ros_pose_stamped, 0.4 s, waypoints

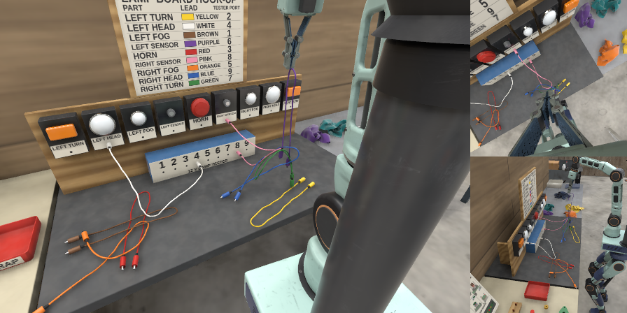R 461 -109 442, 19 -3 -98, -13 -99 0, 0. Base. Camera -158 268 558, 81 -28 -52, -33 -94 -1
pose: {position: {x: 0.4610, y: -0.1090, z: 0.4416}, orientation: {x: 0.993, y: -0.062, z: 0.096, w: 0.008}}
gripper: {position: 0.0000}
base: {forward: 0.0000, left: 0.0000, turn_left: 0.000}

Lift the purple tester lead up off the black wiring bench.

pose: {position: {x: 0.4500, y: -0.1081, z: 0.4416}, orientation: {x: 0.994, y: -0.062, z: 0.085, w: 0.008}}
